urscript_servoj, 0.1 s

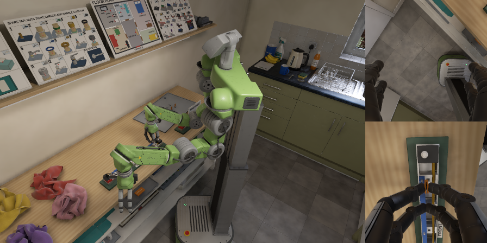R joints -6 -21 47 90 115 153 -19, 415 -164 956, 0 -1 -100, -77 64 0, 0, tips 18 -6 146, 18 9 146, -18 4 145, -18 -5 145. L joints 29 2 93 23 73 -163 134, 479 423 1146, 0 0 -100, 0 -100 0, 126, tips 18 74 147, 18 -74 147, -18 -74 147, -18 74 147. Torso joints 820. Base. Camera 311 1092 2068, -6 -80 -60, -100 4 5
servoj([-0.1021, -0.3719, 0.8133, 1.5631, 2.0064, 2.6769, -0.3312]) # right
rq_move(255) # right
set_thumb([0.018, -0.006, 0.146]) # right
set_index([0.018, 0.009, 0.146]) # right
set_middle([-0.018, 0.004, 0.145]) # right
set_ring([-0.018, -0.005, 0.145]) # right
servoj([0.5125, 0.0337, 1.6261, 0.3956, 1.2734, -2.8388, 2.3324]) # left
rq_move(0) # left
set_thumb([0.018, 0.074, 0.147]) # left
set_index([0.018, -0.074, 0.147]) # left
set_middle([-0.018, -0.074, 0.147]) # left
set_ring([-0.018, 0.074, 0.147]) # left
set_torso([0.820])
set_base([0.000, 0.000, 0.0000])

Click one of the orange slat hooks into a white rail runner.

servoj([-0.1127, -0.3579, 0.7630, 1.5868, 2.0424, 2.6445, -0.2881]) # right
set_thumb([0.018, 0.021, 0.129]) # right
set_index([0.018, -0.031, 0.118]) # right
set_middle([-0.018, -0.032, 0.117]) # right
set_ring([-0.018, 0.031, 0.118]) # right
set_base([0.000, 0.000, -0.0003])
